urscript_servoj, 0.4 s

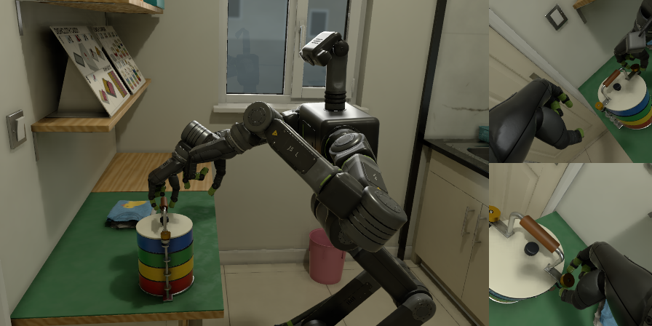R joints 75 2 -65 86 37 -90 54, 530 97 201, 0 0 -100, 97 26 0, 17, tips 14 24 125, 17 68 125, 7 45 70, -10 42 62, -22 41 56. L joints 62 78 -28 127 76 -77 34, 427 313 340, 20 -4 -98, -96 20 -21, 26, tips 15 -18 124, 15 -75 125, 6 -44 74, -10 -40 66, -21 -39 60. Torso joints 270. Base. Camera 432 1233 700, -11 -94 -31, -99 11 3
servoj([1.3153, 0.0393, -1.1414, 1.4929, 0.6497, -1.5778, 0.9448]) # right
rq_move(209) # right
set_thumb([0.014, 0.024, 0.125]) # right
set_index([0.017, 0.068, 0.125]) # right
set_middle([0.007, 0.045, 0.070]) # right
set_ring([-0.010, 0.042, 0.062]) # right
set_little([-0.022, 0.041, 0.056]) # right
servoj([1.0835, 1.3624, -0.4959, 2.2193, 1.3292, -1.3522, 0.5849]) # left
rq_move(185) # left
set_thumb([0.015, -0.018, 0.124]) # left
set_index([0.015, -0.075, 0.125]) # left
set_middle([0.006, -0.044, 0.074]) # left
set_ring([-0.010, -0.040, 0.066]) # left
set_little([-0.021, -0.039, 0.060]) # left
set_torso([0.270])
set_base([0.000, 0.000, 0.0000])

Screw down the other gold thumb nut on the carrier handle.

rq_move(254) # right
set_thumb([0.002, 0.037, 0.124]) # right
set_index([0.029, 0.056, 0.124]) # right
set_thumb([0.016, -0.018, 0.124]) # left
set_index([0.015, -0.076, 0.125]) # left
set_middle([0.006, -0.044, 0.073]) # left
set_base([0.000, 0.000, -0.0001])
